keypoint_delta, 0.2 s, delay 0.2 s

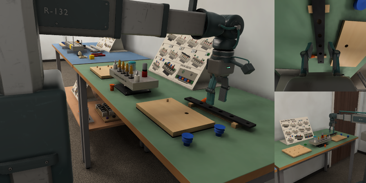R 266 251 691, 0 100 0, -85 0 -52, 48. Base. Camera 1109, 1 32 95, 100 -2 0

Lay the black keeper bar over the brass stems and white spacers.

R500505500502500499502500500 B500500500
